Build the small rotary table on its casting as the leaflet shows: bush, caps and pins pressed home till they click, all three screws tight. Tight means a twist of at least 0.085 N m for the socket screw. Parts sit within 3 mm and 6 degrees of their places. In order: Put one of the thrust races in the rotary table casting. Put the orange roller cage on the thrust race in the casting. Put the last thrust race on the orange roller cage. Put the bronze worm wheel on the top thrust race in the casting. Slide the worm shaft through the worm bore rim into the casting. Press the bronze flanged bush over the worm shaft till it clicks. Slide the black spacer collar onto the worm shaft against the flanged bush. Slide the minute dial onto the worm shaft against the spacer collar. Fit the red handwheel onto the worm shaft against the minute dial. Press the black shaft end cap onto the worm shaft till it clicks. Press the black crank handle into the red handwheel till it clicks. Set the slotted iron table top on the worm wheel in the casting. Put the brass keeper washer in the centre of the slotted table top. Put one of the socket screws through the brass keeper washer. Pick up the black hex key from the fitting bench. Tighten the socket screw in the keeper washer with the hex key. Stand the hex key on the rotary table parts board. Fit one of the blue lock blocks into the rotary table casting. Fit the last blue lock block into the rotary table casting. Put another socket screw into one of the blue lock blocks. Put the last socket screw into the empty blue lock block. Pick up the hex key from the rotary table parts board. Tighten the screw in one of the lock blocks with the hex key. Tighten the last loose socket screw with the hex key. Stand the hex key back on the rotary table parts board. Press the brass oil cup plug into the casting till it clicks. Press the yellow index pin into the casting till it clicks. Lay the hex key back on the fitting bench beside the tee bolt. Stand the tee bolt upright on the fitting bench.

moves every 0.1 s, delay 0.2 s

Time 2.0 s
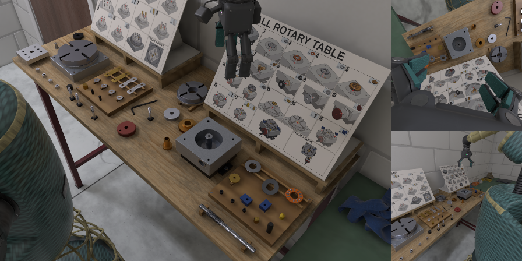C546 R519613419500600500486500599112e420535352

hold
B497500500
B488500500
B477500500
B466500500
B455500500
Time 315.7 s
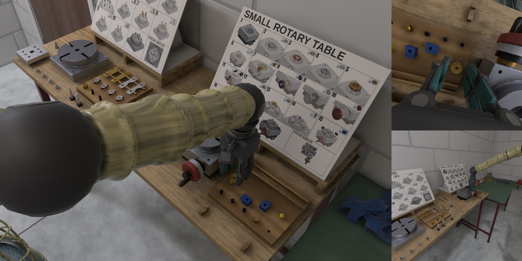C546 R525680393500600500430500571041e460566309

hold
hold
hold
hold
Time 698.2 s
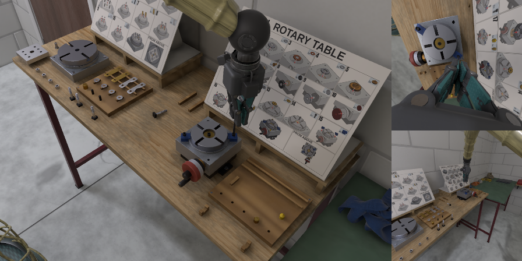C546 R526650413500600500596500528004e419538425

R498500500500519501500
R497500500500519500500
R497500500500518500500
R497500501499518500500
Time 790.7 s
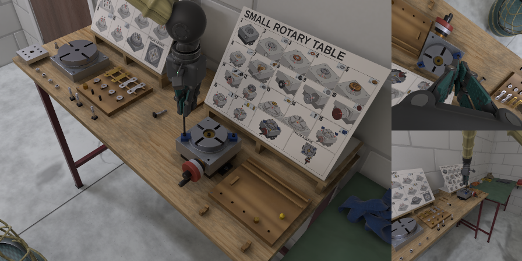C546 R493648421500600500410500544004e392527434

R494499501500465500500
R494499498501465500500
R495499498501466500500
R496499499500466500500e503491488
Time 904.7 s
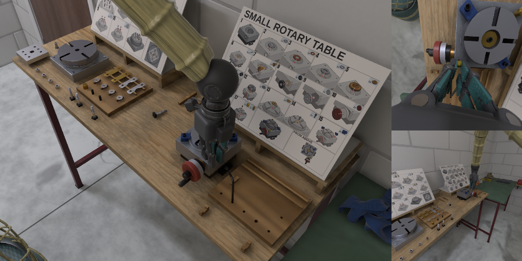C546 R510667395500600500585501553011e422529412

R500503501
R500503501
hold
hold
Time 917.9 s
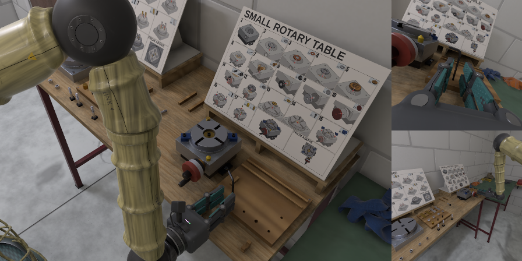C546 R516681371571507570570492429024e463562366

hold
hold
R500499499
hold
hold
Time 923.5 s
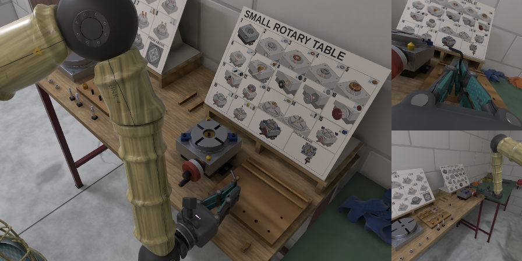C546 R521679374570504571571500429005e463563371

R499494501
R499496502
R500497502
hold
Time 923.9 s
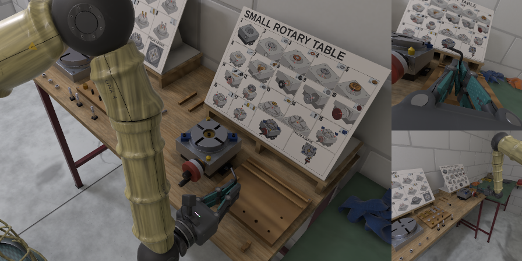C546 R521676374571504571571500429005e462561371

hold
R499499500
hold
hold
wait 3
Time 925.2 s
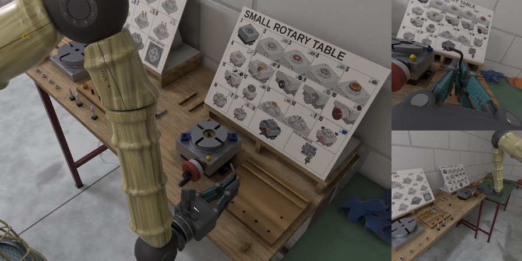C546 R519672375571507570570503429005e460557372

R477469509504503516500e469454504
R476479513507504517500
R476488514508504517500
R476493516508504516500
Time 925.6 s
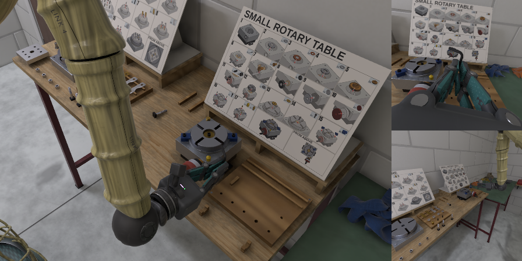C546 R510658378570520568565522427005e448536375

R475495518508505517500e480476496
R474495519508505517500
R474495518509505517500
R476496517508505517500e481479492
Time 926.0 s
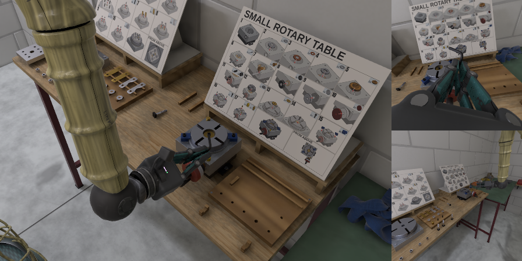C546 R499655385569529566551546427005e439525374

R478497517507505516500
R480499517507506516500
R482501517507507517500
R485502517506508517500e485485492
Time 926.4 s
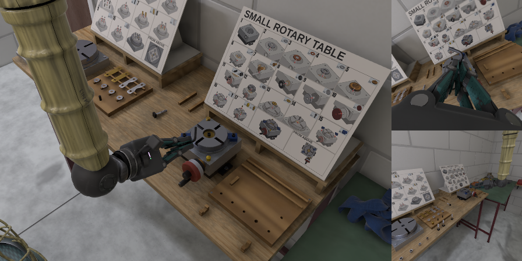C546 R489654392566538564531565430005e430515372

R486502517505508517500
R486502517505508517500
R487503518505509516500
R487504518505509516500
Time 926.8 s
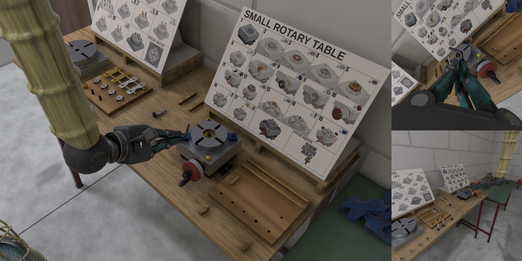C546 R483655399563549560504576435005e424509369

R487504518505509516500e491492492
R489504518504510516500
R490505518502512516500
R492505519501513515500
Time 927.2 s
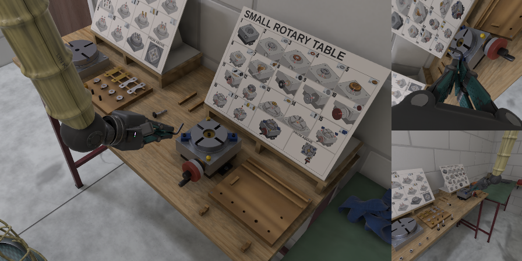C546 R477657407558559556477578442005e420506367

R493505518501513514500
R495505516500513513500e490496512
R495505517500513513500
R494505519500514514500
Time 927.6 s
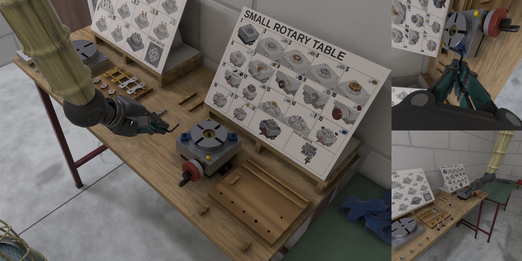C546 R474659415554570546449571451005e415503371

R494505519500514513500
R494506519499514513500
R495506518500514514500
R494506518500514514500
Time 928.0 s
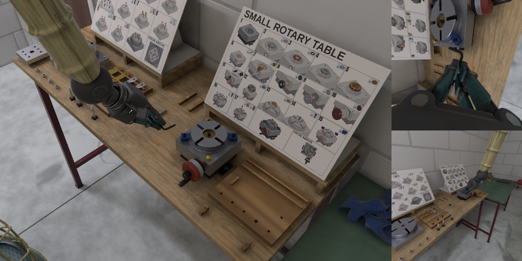C546 R472662423548581535427559464005e411502379

R494505517500513513500
R494505518500513513500
R494506519500514513500
R494506518500514513500
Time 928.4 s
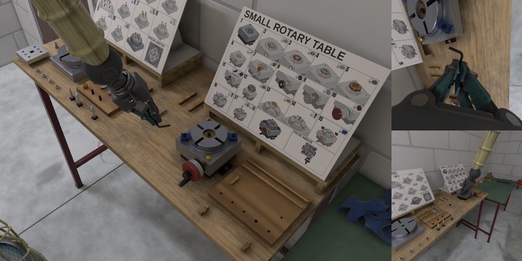C546 R469665430537589526411542481005e408503386

R494505518500514513500
R494505519500515512500
R494505520500516510500
R493505520499517508500
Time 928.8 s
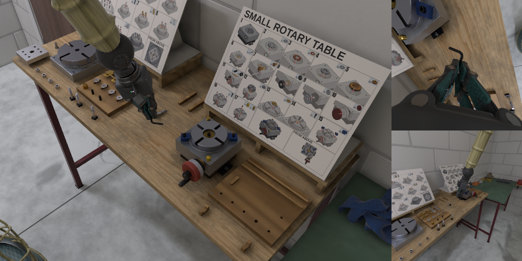C546 R467667439523595519403523502005e408506393

R493505518499518507500
R493505520499518506500
R493505519499518505500
R493505520498518505500e477513538
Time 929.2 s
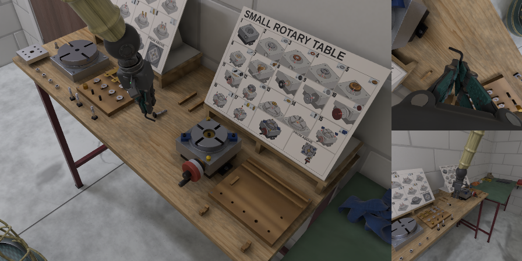C546 R464670447516598513405512528005e403510405

R493505520498518505500
R493505520499519505500
R494505519499519505500
R494504519499518505500
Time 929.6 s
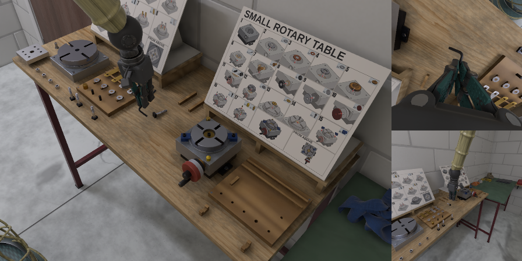C546 R461672456511599506415506553005e394515421

R493505519498518505500
R493505520498518504500
R493506520499518504500e495514516
R494510517499516504500e503512510
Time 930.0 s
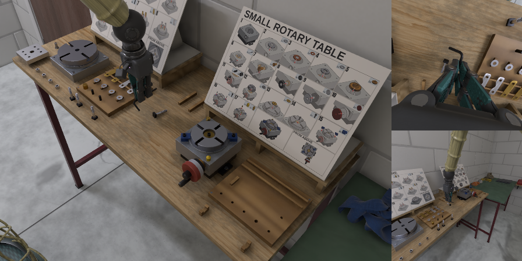C546 R458674464504600502433502575005e387522433

R496514512500513503500e508512507
R496516510500510501500e511510504
R497515508500507500500
R498512505500504500500
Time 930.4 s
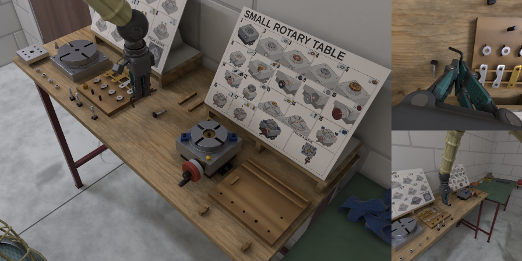C546 R456679471500600500452500588005e386528439

R499508503500503500500
hold
hold
R500499499
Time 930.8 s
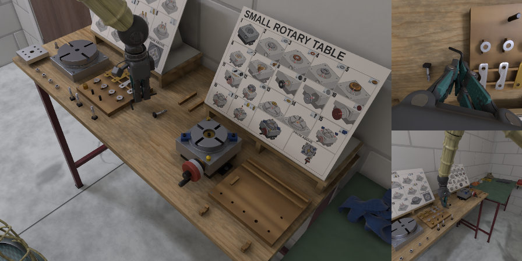C546 R455684473500600500458500591005e389532441

hold
R500500500
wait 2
R500500500
hold
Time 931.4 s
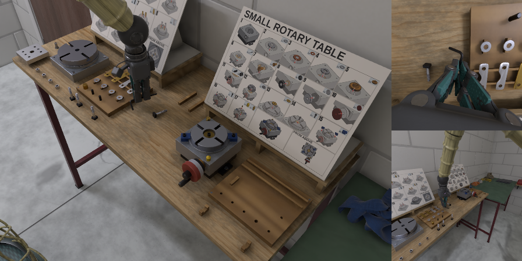C546 R455684473500600500458500591005e389532441

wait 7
R500501500
R500503500
R500505500
R500506499
R500506499
R500506499
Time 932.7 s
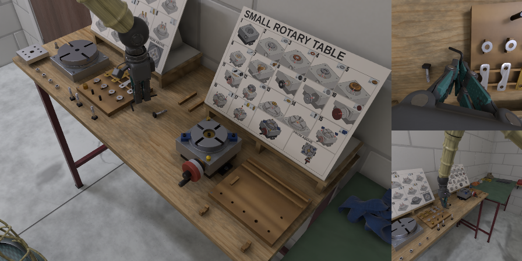C546 R455686473500600500458500591005e389533441

R500505499
R500504500
R500504500
R500504499
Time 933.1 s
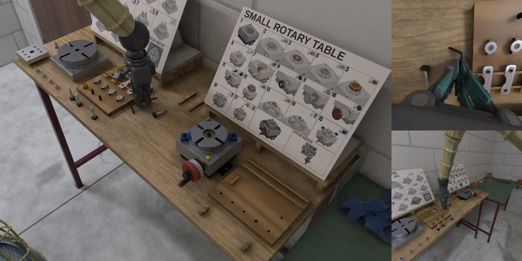C546 R456688473499600500458500591005e391534442

R500504499
R500504499
R500504499
hold
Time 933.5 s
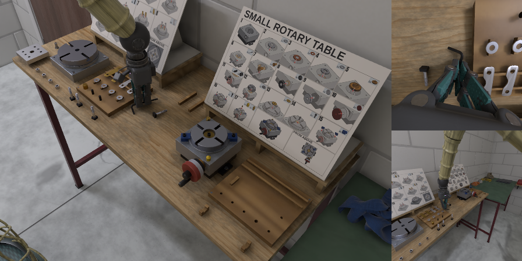C546 R456689473499600499458500591005e391535442

hold
hold
R499501500
hold
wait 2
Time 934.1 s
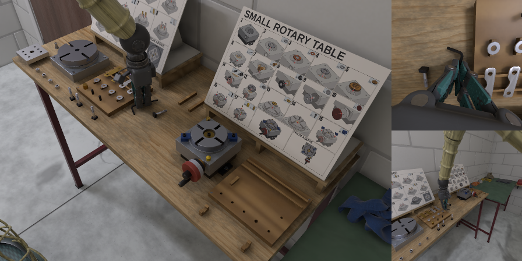C546 R456690473499600499458500591005e392535442

hold
R500501500501500500514
R500501500501500500504
hold
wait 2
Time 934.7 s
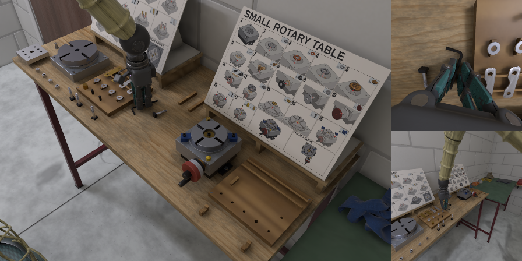C546 R456690473499600500457500590018e392535442

hold
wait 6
R499498500
R499495500
R500491500
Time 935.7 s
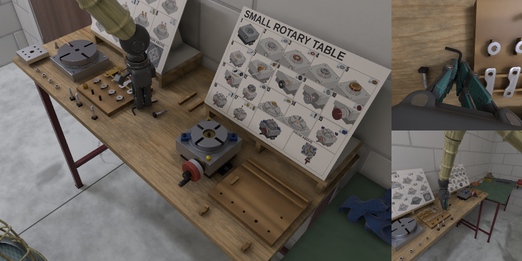C546 R456690473500600500457500590010e392535442

R500488500
R500485500
R500484500500498500508
R501486500500491500500
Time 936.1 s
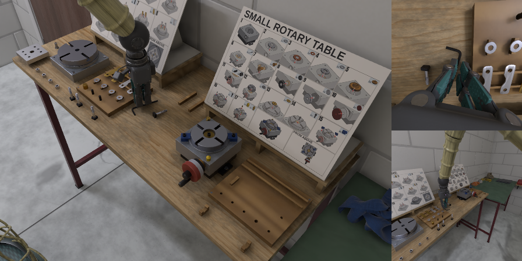C546 R456687473500600500457500591010e391533441

R503489500500485500500
R505493500500482500500
R504495499500482500500
R504496498500482500500
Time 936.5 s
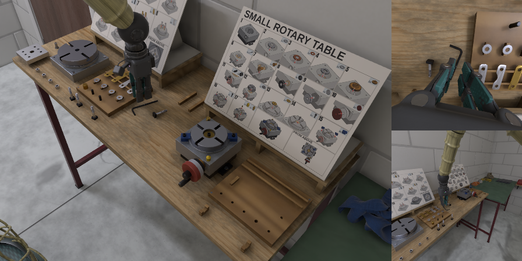C546 R456681473500600500447500585018e391529437

R504496498500481500500
R503496499500481500500
R503496499500481500500e507497492
R504496499500481500500
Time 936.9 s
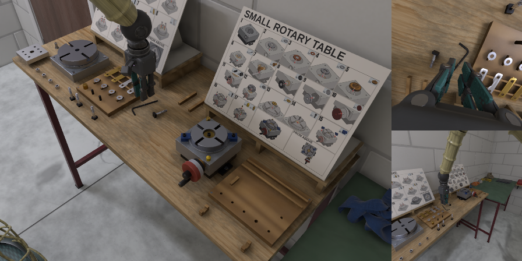C546 R458679472500600500425500566018e396526432

R504496499500481500500
R504496499500481500500
R504496499500481500500
R504496499500482500500
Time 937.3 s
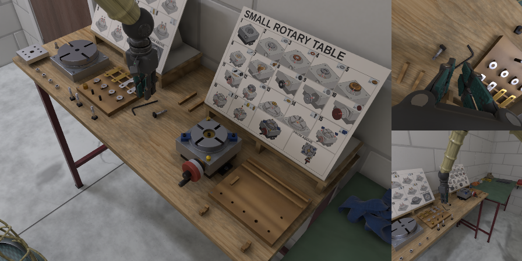C546 R460677472500600500409500542018e400525428

R504497500500482500500
R504499499500481500500
R504501499500481500500
R504501499500481500500
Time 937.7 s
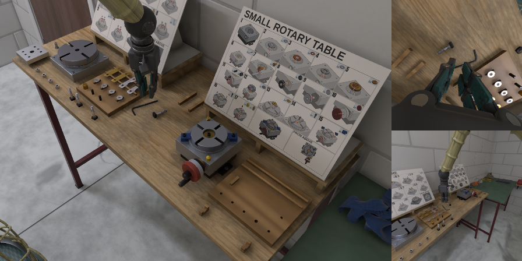C546 R462676471499600500401499515018e405524423

R504500499500481500500
R504500499500482500500
R504501499500482500500
R504501499500481500500
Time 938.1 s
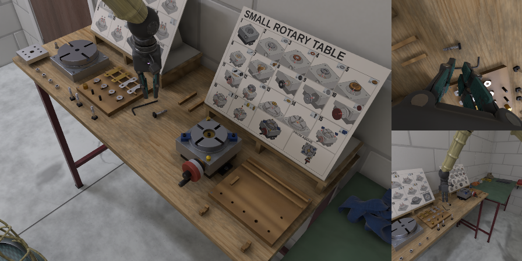C546 R464676471499600500401499485018e411524419

R505500499501481500500
R504500499501481500500
R504500499500481500500
R505500499500481500500
